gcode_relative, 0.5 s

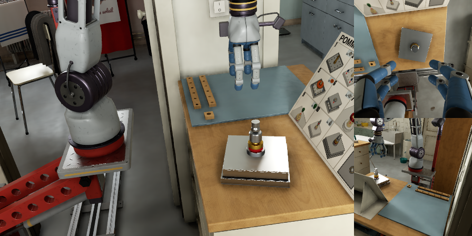R 705 -182 262, -1 0 -100, -8 -100 0, 69, tips 18 -43 147, 18 42 147, -18 42 147, -18 -43 146. Base. Camera 519 -952 600, 2 87 -48, 99 -8 -11

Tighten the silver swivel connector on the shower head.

M2
